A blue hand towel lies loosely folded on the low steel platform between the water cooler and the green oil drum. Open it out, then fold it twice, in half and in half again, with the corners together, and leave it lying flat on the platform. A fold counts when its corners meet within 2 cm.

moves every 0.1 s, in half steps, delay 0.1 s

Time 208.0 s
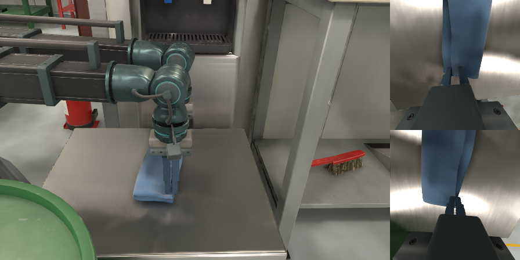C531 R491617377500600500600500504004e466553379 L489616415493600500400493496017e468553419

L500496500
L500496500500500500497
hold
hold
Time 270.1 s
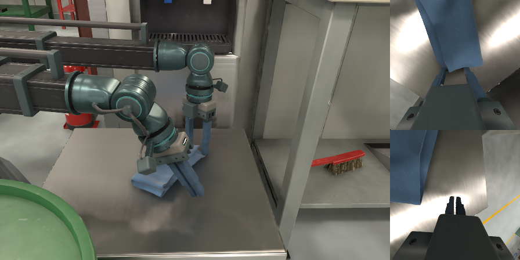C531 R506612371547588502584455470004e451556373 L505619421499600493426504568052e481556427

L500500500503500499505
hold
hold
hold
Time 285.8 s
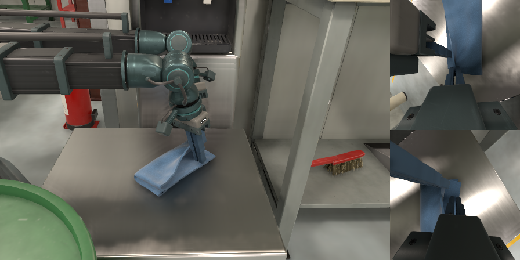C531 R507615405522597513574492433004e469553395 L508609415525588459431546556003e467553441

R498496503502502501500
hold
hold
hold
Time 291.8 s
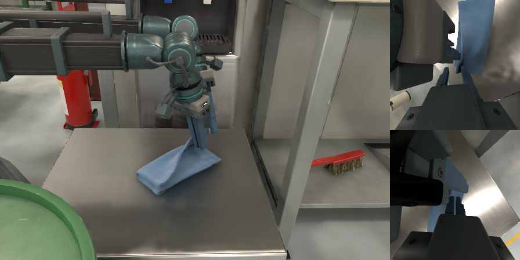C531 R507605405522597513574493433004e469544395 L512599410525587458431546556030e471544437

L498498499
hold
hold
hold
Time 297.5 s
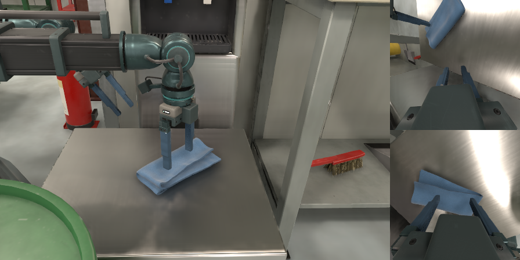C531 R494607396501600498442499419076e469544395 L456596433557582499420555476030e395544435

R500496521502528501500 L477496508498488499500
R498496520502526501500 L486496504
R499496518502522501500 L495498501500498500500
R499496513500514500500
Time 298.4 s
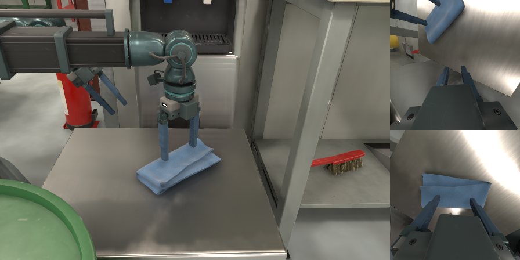C531 R494607401500600499426499433076e469544399 L453596434557582502422555471030e392544435

R498530499e501534498 L497530501e500534500
R500540500e500542500 L498540499e500542500
R500538500e500542500 L498538499e500542500
R499526502e500530500 L500526500e500530500
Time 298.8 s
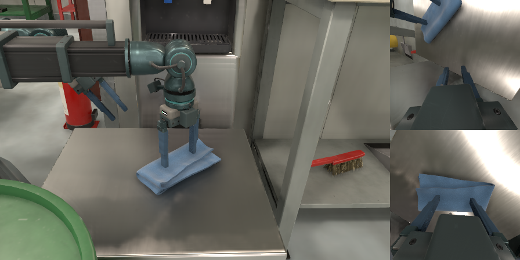C531 R494614401500600499426499433076e469552398 L453603434557582502422555471030e392552435

R497508501
hold
hold
hold
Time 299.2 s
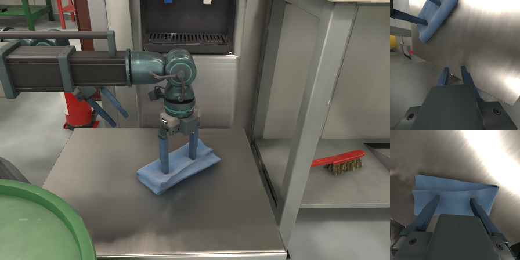C531 R494617401500600499426499433076e469553398 L453605434557582502422555471030e392553435

R498498499500496500500
R497498498500490500500
R496498495500488500500
R497498494500486500500
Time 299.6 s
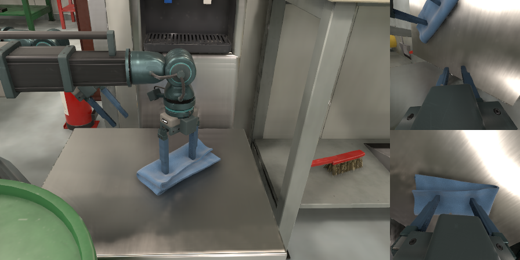C531 R494617401500600499429499430076e469553398 L453605434557582502422555471030e392553435

R495498493500484500500
R495498493500484500500
R495498493500484500500
R495498493500482500500
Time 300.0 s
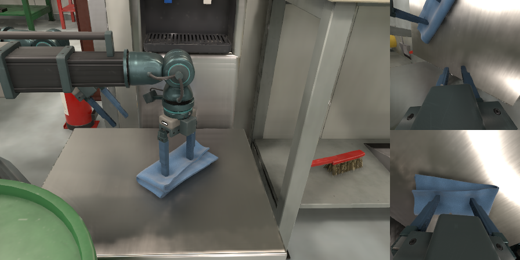C531 R493617399500600500437500423076e468553397 L453605434557582502422555471030e392553435

R493498492500480500500
R493498492500480500500
R493498492500480500500
R493498492500478500500
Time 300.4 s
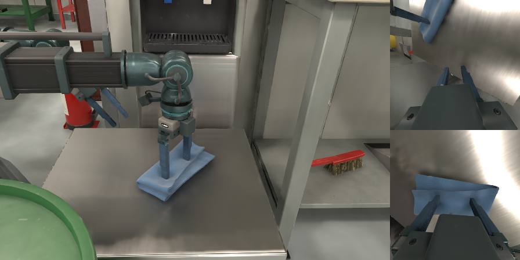C531 R493617398500600500448500415076e467553395 L453605434557582502422555471030e392553435

R494498490500478500500
R494498487498478499500
R493498489498478499500
R493498489500476500500
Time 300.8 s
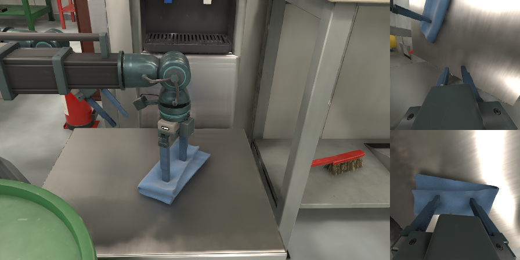C531 R492617396501600500462500408076e466553394 L453605434557582502422555471030e392553435

R493498489499476502500
R493498489499476502500
R493498489500476500500
R493498489500474500500
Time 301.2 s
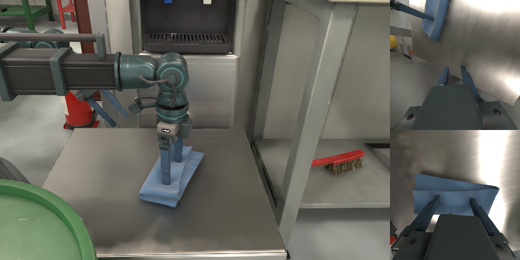C531 R490617394500600500478500403076e465553392 L453605434557582502422555471030e392553435

R493498489500474500500
R494498490498476499500
R495498488498476499500
R494498487500476500500
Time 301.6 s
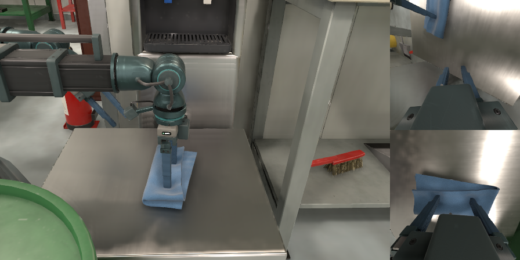C531 R489617392500600499495500400076e464553390 L453605434557582502422555471030e392553435

R494498487500476500500
R493498489500476500500
R494498490500476500500
R494498490500476500500
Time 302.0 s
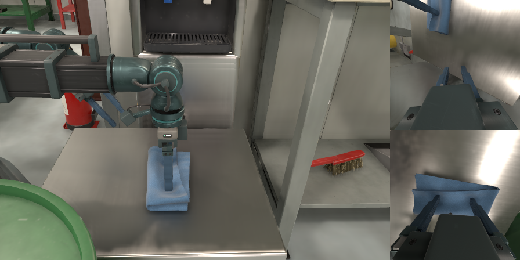C531 R488617389500600500514500401076e463553388 L453605434557582502422555471030e392553435

R494498490498478499500
R494498490498478499500
R494498490500480500500
R494498490500480500500
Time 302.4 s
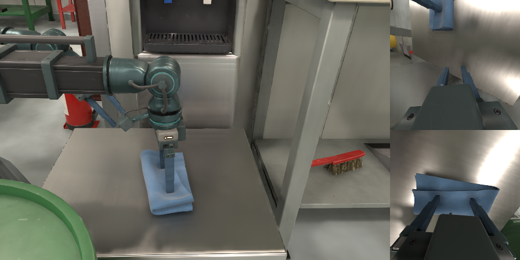C531 R487617387501600500528500404076e462553387 L453605434557582502422555471030e392553435

R495498493500480500500
R495498493500480500500
R494498494499482502500
R494498494497484501500
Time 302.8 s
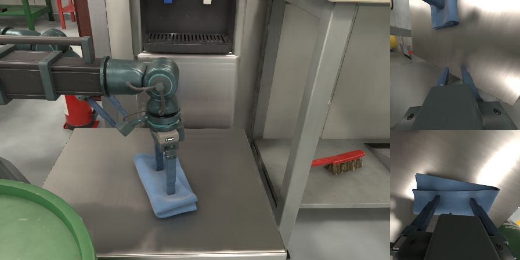C531 R486617386501600500540500409076e461553385 L453605434557582502422555471030e392553435

R495498493498484499500
R495498493500486500500
R497498494500488500500
R497498494500488500500
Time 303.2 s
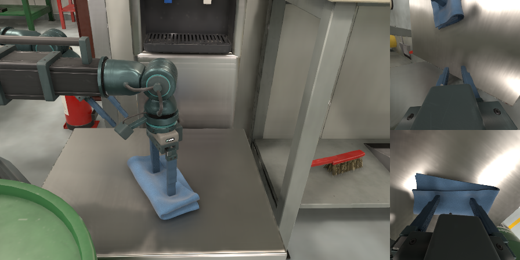C531 R486617384500600500550500414076e461553385 L453605434557582502422555471030e392553435

hold
hold
hold
R500492500 L497492501
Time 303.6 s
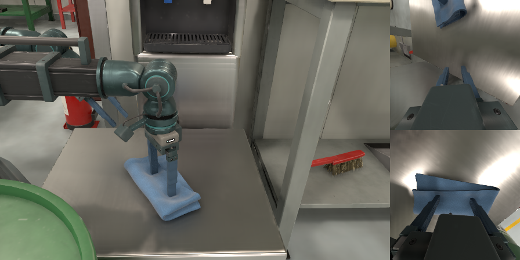C531 R485617384500600500553500415076e460553384 L453605434557582502422555471030e392553435

R500480500e500482500 L497480501e498482499
R498466499e500468500 L500466500e500468500
R498458499e498462499 L500458500e501462498
R497464501e500466500 L498464499e500466500
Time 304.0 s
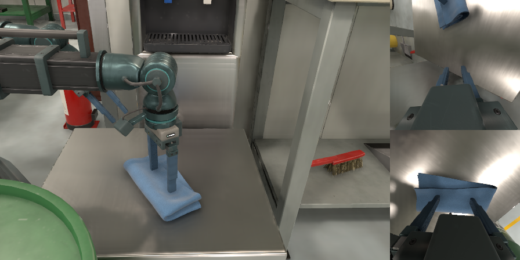C531 R485610384500600500553500415076e460548384 L453599434557582502422555471030e392548435

R499480502 L497480501e498484499
hold
hold
hold
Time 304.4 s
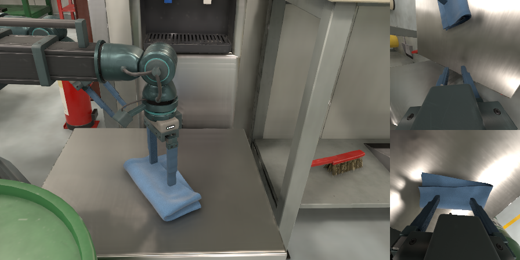C531 R485609384500600500553500415076e460546384 L453597434557582502422555471030e392546435

hold
R507496492500500496500 L503500495496500502503
R517496487500500493500 L507504488491500504500
R522496483501500491500 L512506484487498506500
R527496481500500488500 L513506482484498507495
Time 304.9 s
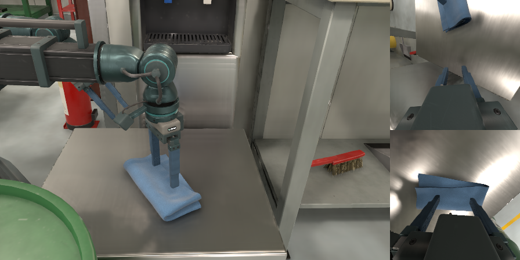C531 R489609381505600500553497415076e461546382 L455599431554584497420550467033e395546435

R529494478501500487500 L514506480483498509500
R533494475500500484500 L515504479483498509500
R534492473500500484500 L516504477481498510500
R534492473500500484500 L516504477480498511500
